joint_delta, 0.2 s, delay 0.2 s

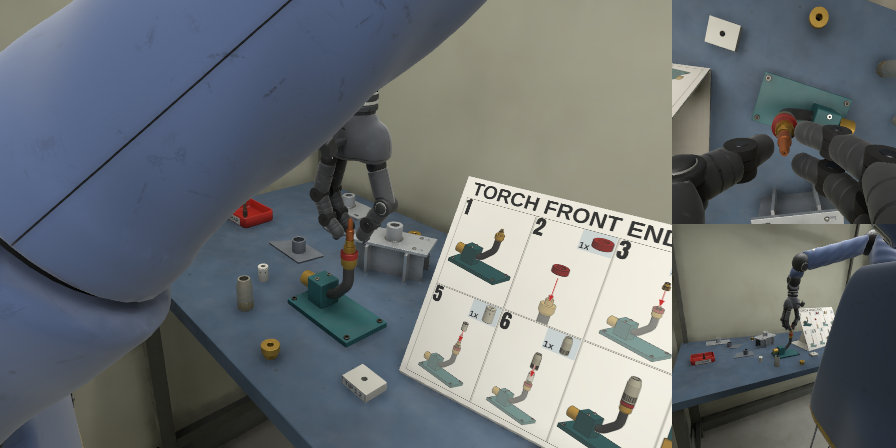R joints 131 15 -110 117 -65 31 81, 595 55 177, 0 -1 -100, -35 94 -1, 16, tips 0 -20 176, 15 18 178, -15 18 178. Torso joints 555. Camera 177 -515 495, 51 76 -41, 83 -55 2

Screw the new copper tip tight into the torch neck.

R529486467503545514060499t500499500i500500500m500500500
